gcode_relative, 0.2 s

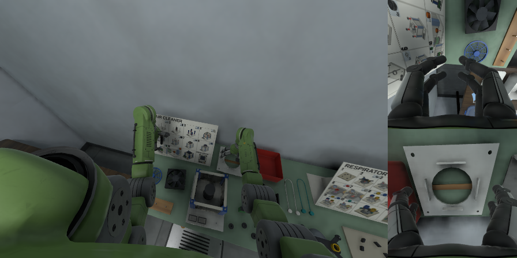R 564 -124 66, -1 0 -100, -1 100 0, 126, tips 18 -83 141, 18 83 142, -18 83 142, -18 -83 141. L 442 339 211, 0 0 -100, -100 -7 0, 23, tips 19 20 147, 18 -20 146, -18 -20 146, -18 20 146. Base. Head 16 52. Camera 106 22 883, 60 17 -79, 27 -96 0

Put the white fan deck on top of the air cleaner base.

T1 G91 G1 X0.4 Y-0.9 Z-17.8
T2 G91 G1 X0.0 Y0.0 Z0.0 A0.0 B0.0 C0.0 S22.8
